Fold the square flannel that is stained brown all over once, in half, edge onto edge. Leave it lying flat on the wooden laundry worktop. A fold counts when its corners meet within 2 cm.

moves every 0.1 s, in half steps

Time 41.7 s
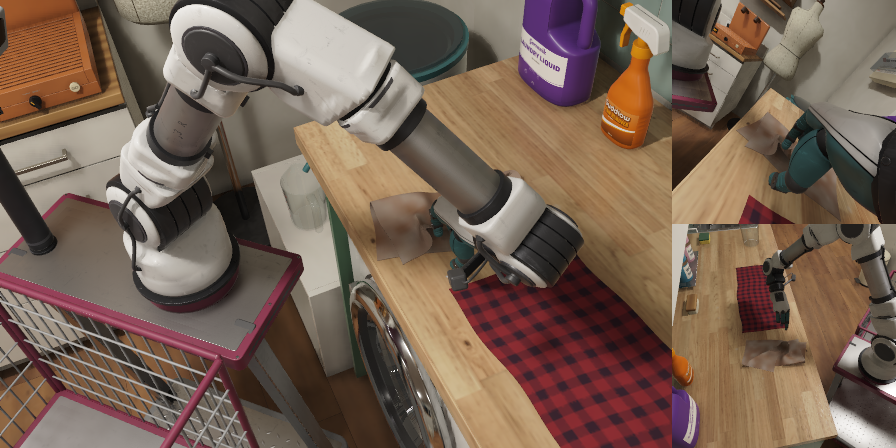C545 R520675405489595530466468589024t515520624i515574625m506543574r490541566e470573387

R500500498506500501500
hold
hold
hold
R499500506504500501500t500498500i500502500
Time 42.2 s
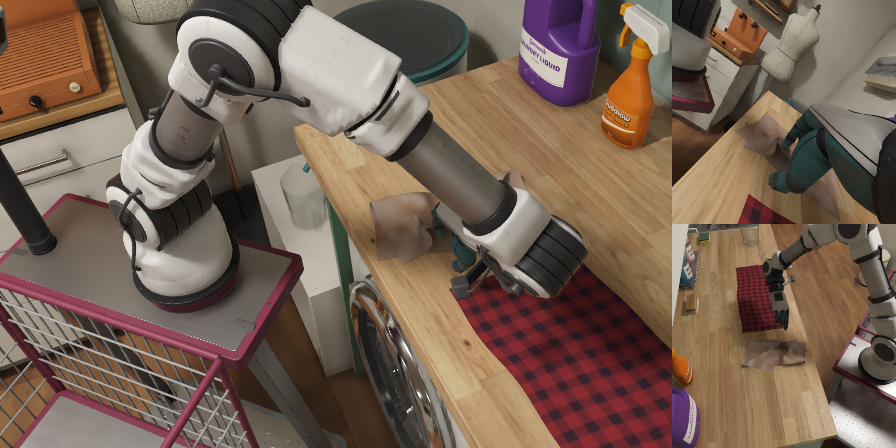C545 R521675405488594532467465588024t515520624i515574625m506543574r490541566e471574385

R500504514508500503500t500496500i500504500
R498510522509500504500
R496512532511500504500
R493514537513500504500
R493514541513500504500
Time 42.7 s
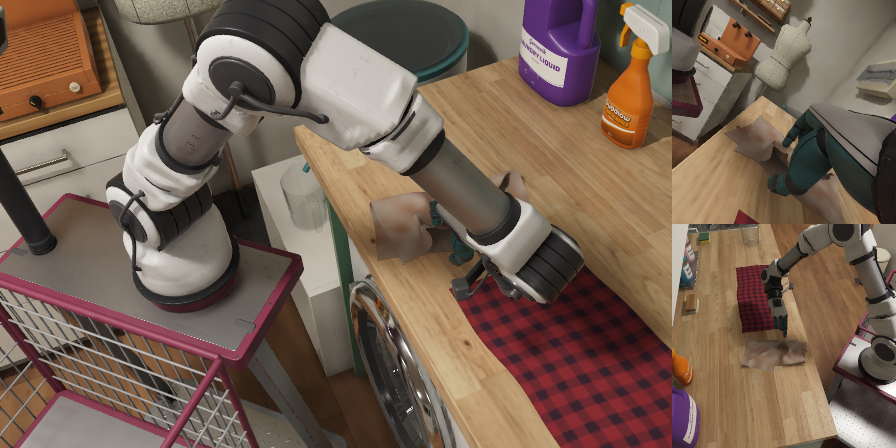C545 R521679413484590542468456584029t515516624i515578625m506543574r490541566e474578384

R490512545513500504500
R486510546509500504500
R484508546
R482506545502500500500
R485502538
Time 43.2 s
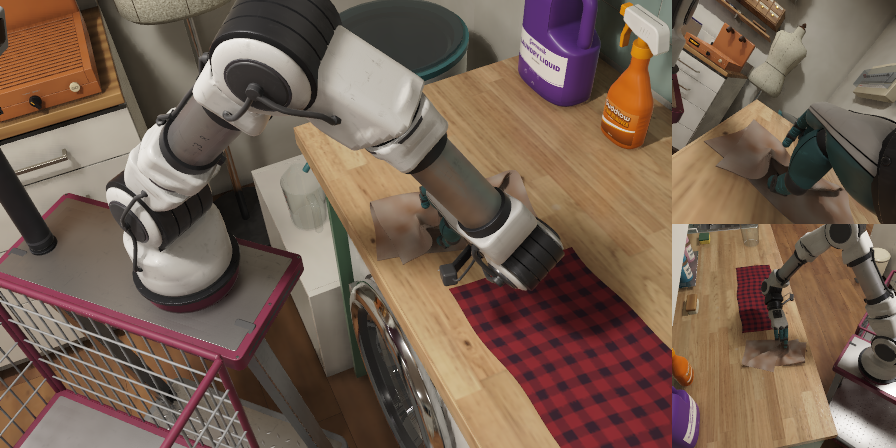C545 R517682425482587547469450581029t515516624i515578625m506543574r490541566e477579385

R486500532
R486498524
R487498516
R486498508
R486496501
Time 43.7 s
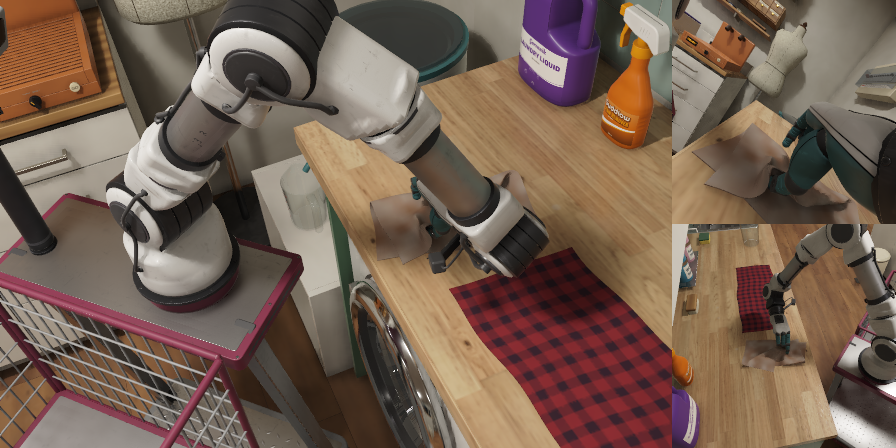C545 R515682430482587547469450581029t515516624i515578625m506543574r490541566e476577387

R485496495
R483496493
R481496493
R481496493
R481498491
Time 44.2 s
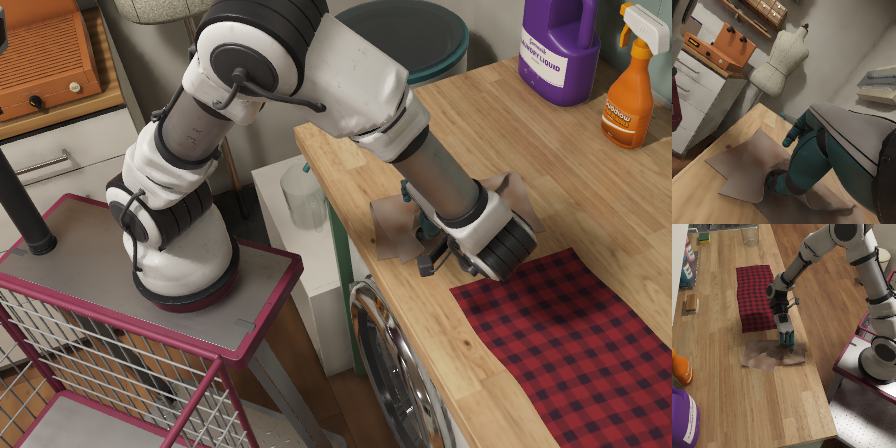C545 R511682429483587547469450581029t515516624i515578625m506543574r490541566e474576387

R481498491
R483496493
R487496494
hold
hold
hold
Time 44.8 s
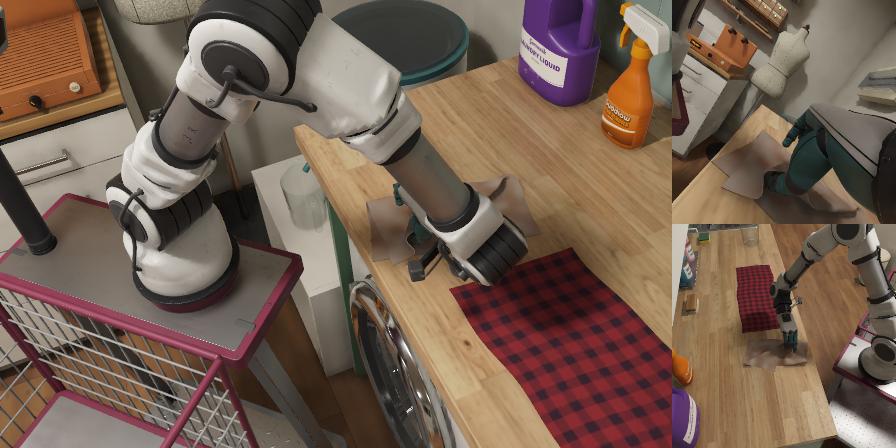C545 R508682427482587547469450581029t515516624i515578625m506543574r490541566e472575387

R496496497500496500500t500501500
R497496495500492500500t500506500i500495500m500500499r500500499
R497498495500488500500m500500501r500500501
R497500493500486500500i500495500
R497500493500486500500t500504500i500495500m500500501r500500501
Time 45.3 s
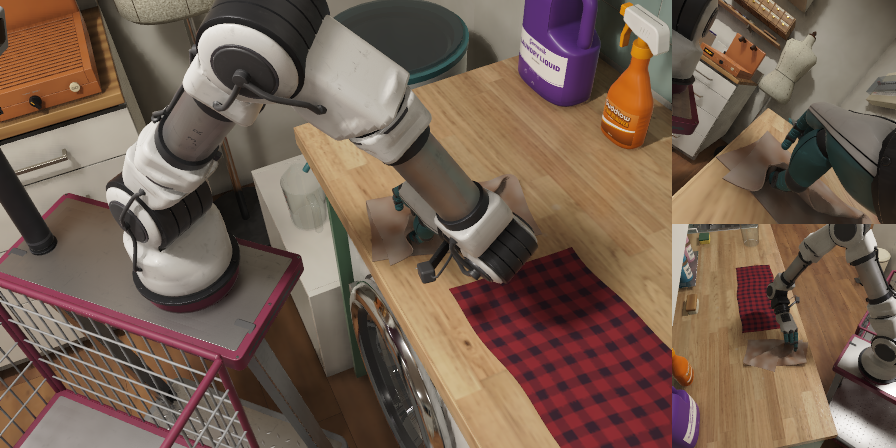C545 R508682426478587545462450578021t515521624i515572625m506543574r490540566e474576387

R499500494500486500500i500495500
R499500496500486500500t500504500i500495500
R499500496500486500500t500504500i500495500
R499500494500488498500t500504500i500495500
R501500494500488500500t500504500i500495500
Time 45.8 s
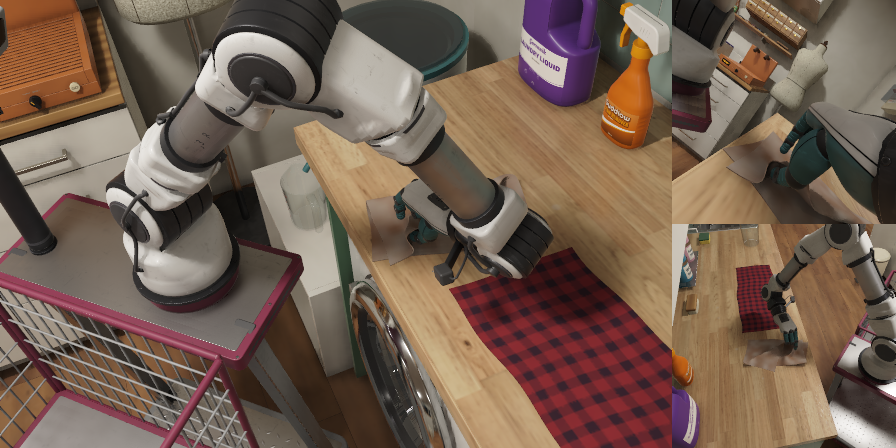C545 R508683425474587542453450573012t515527624i515565625m506543574r490540566e477578387

R501498494500490500500t500504500i500495500
R501498494500490500500t500504500i500495500
R499498494t500504500i501495500
R499500496t500504500i501495500
R501500496t500504500
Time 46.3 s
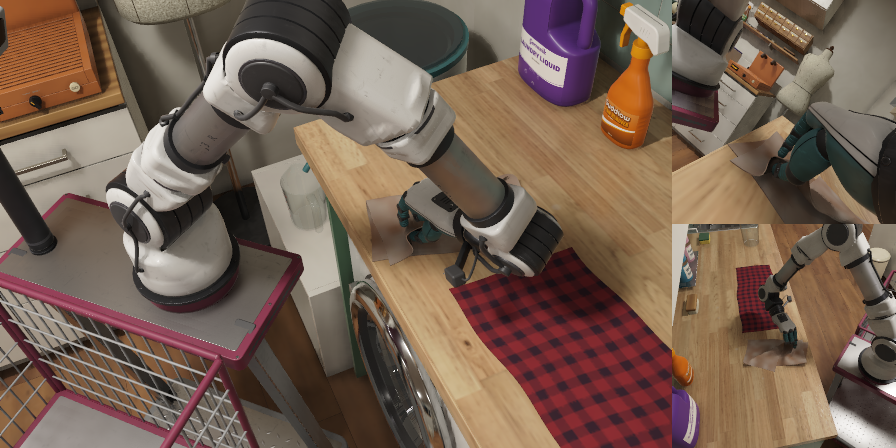C545 R509683424471587541449450570002t515533624i516557626m506543575r490540566e479580387

R501500494t500505500
Rt500505500i500499500
Rt500503499i500495499m500500499r500500499
Rt500507497i501490497m500500497r500500497
Rt500507497i501490497
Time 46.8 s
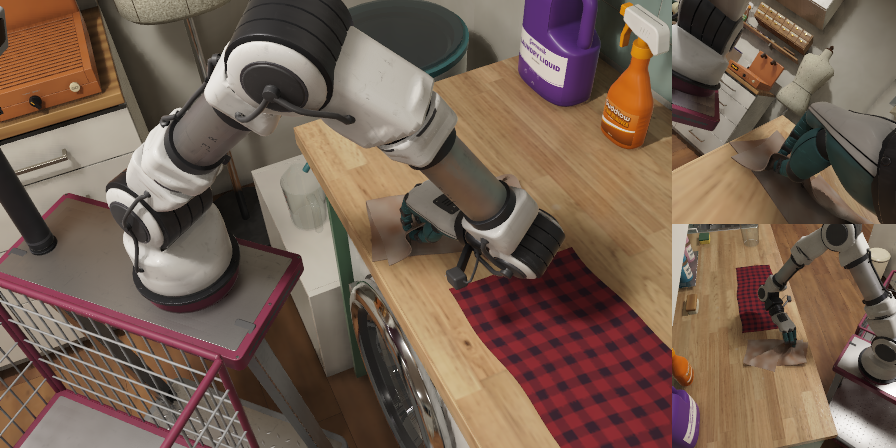C545 R509684423471587541449450570000t515537624i516553625m506543573r490541565e479580386

Rm500500497r500500497
Rt501507498m500500497r500500497
Rm500500497r500500497
Rm500500497r500500497
R498496500500502502500t501507498i501494498m500500497r500500497
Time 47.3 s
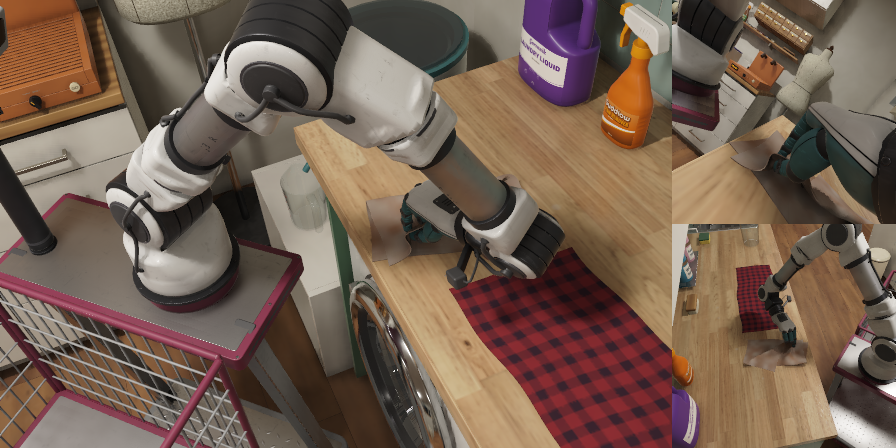C545 R509684423471587541450450571000t515537624i517552625m507543568r490541560e479580386

R498494500497504506500t501506498m500500497
R500490500492508511500i501495498m500500497r500501498
R500486502489512514500m500501498
R500484502489514516500t501505499
R500486502489516518500t501506499i501494498r500501500
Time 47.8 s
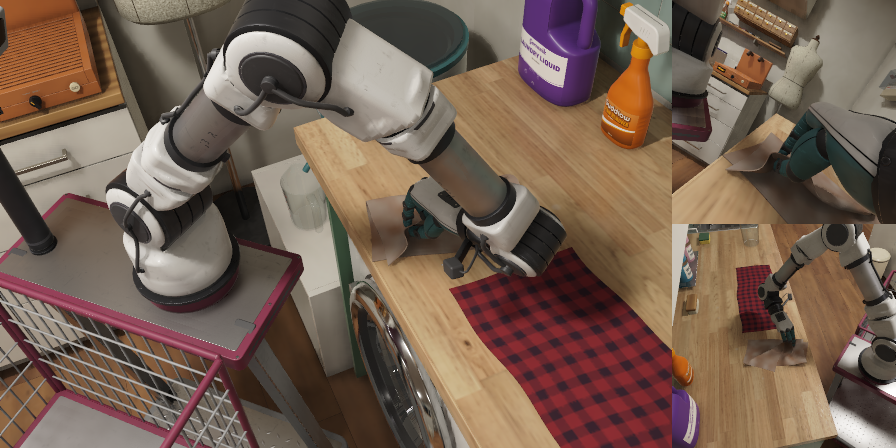C545 R509681424465586537463451578000t515537624i517552625m507544565r490542558e479579388

R502486500488520520500t501507498i501493498
R500488500490520521500m500500499r500501499
R500488500493516519500t501505498i501494498
R500490500493512515500t501504499i501496499m500500501r500500501
R500492502496510511500t500503499i500497499m500500502r500499502
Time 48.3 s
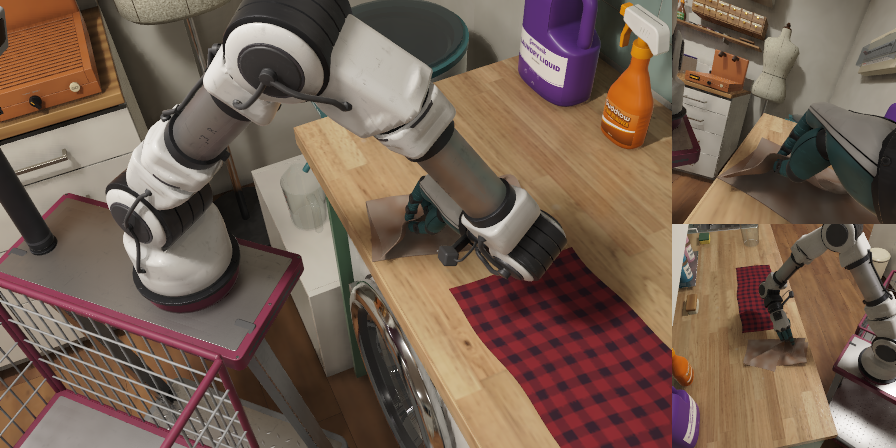C545 R510679424456582536482453586000t515537624i517552625m507544565r490542558e479579390

R498494502497506506500i500498499m500500503r500499503
Rt500502500m500499504r500499503
R498496500500502500500i500499500r500499503
Rt501503499i501497499m500500503
hold
Rt500502499i500498499r500500501
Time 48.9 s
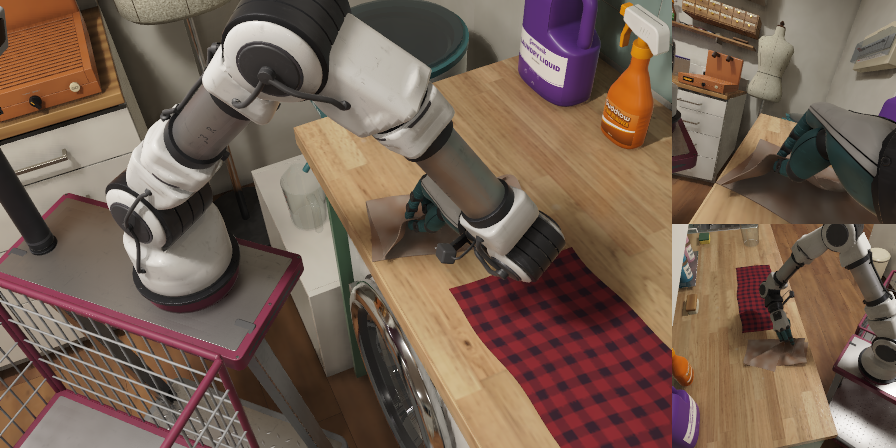C545 R510679424455582537485453587000t515537624i517553625m507544570r490541562e479578390

Rt500502500
Rt500503499i500497499
Rt501505499i501495499
Rt501504499i501496499m500500499r500500499
hold
Rt500503499i500497499
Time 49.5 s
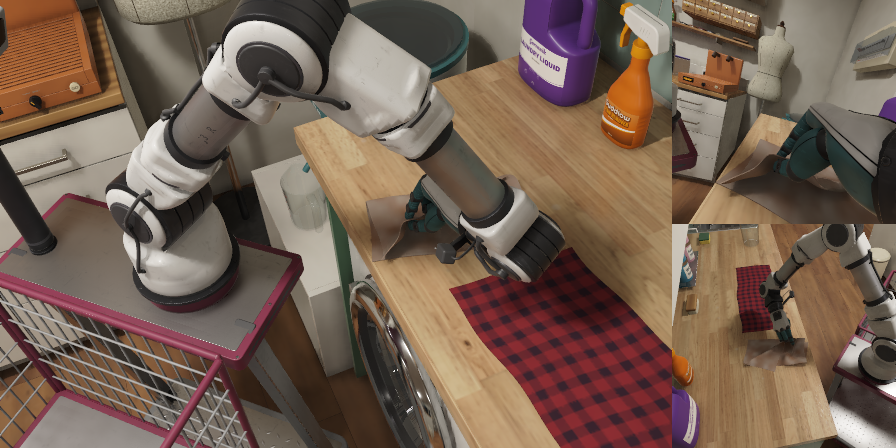C545 R510679424455582537485453587000t515537624i517552625m507544569r490541562e479578390

Ri500498499
R496498499500502502500t500502500m500500501r500500501
R496498501497504506500i500499500
R495498503497506508500m500500502r500500502
R495498505497508508500
R495498507499512508500i500498499m500500502
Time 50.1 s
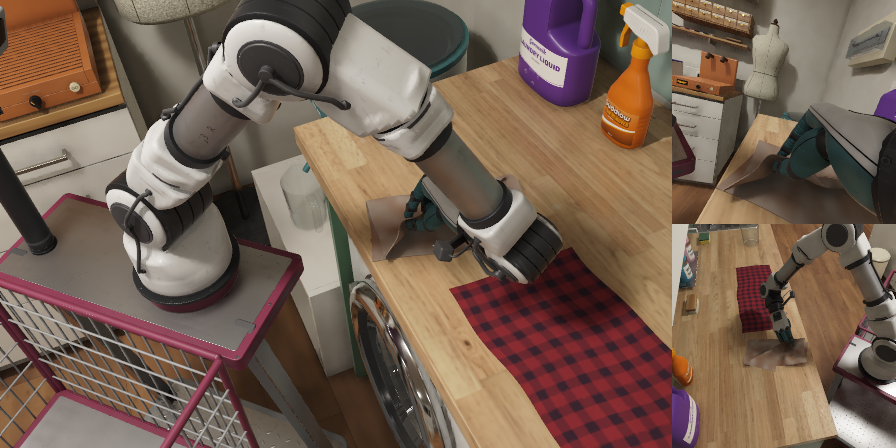C545 R509679425453580537491454588000t515537625i516553626m507544571r490541563e479578390

R495500507499514508500
R495502505499514508500r500500501
R495504503499510506500
R496504501499508504500
R496506499499506504500
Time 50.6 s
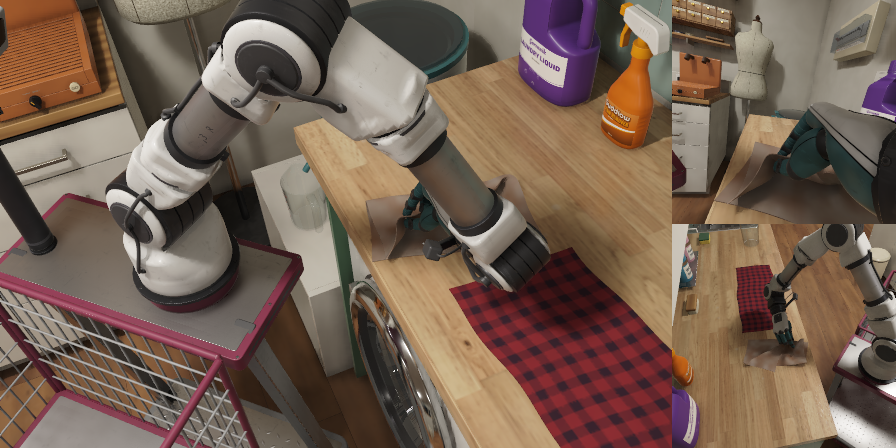C545 R509680427452578541503455589000t515537625i516553625m507544572r490541564e479578390

R498504500i500498500
R500502500
R498500500
hold
Rt500503499i500497499
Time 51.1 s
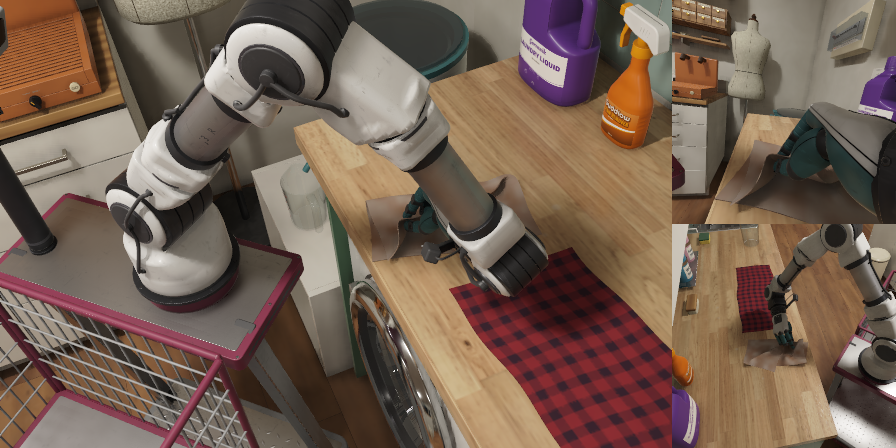C545 R509681427452577541505455589000t515537625i516552626m507544572r490541564e480579389

hold
hold
R498492498
R497490493
R497488491500498498500
R496490489501496496500
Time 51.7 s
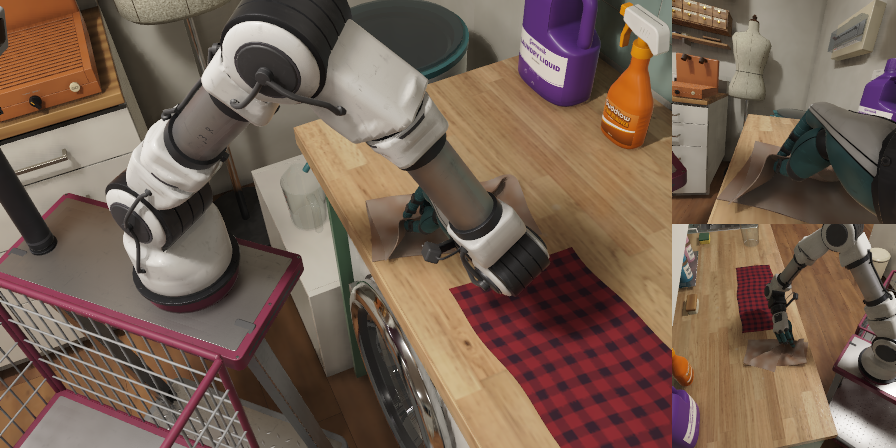C545 R509680426452578541504455589000t515537625i516553626m507544572r490541564e479579389

R496492487501496494500
R496494487
R498498487501500496500
R498502489501500494500
R498506489501500492500
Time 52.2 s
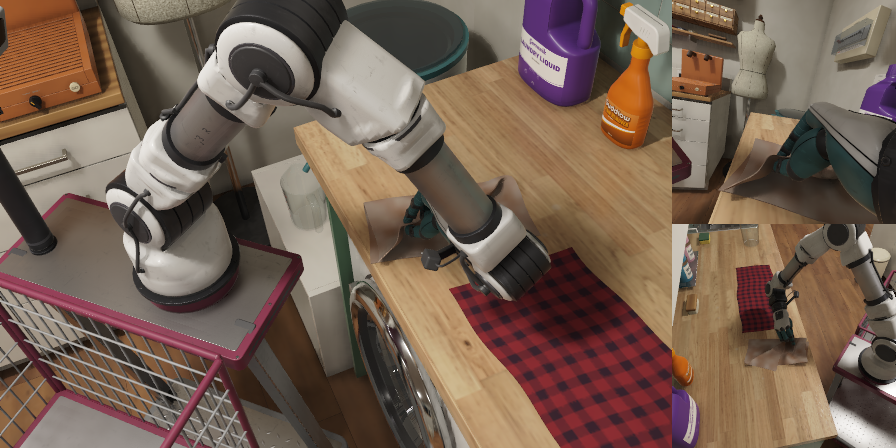C545 R509680423455579541501454589000t515537625i516553626m507544572r490541564e478578388

R497506493502500490500
R497504495502500490500
R498502498502500490500
R498500498
hold
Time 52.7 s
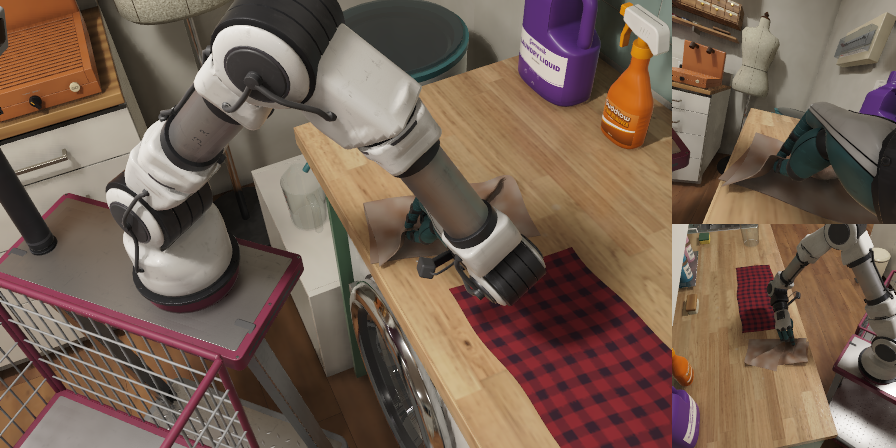C545 R509682422461582542497453588000t515537625i516553626m507544572r490541564e477578387

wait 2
R498500498501500494500
R498502498504500489500
R498502498505500485500
R498502498505500483500
R496502497504500480500
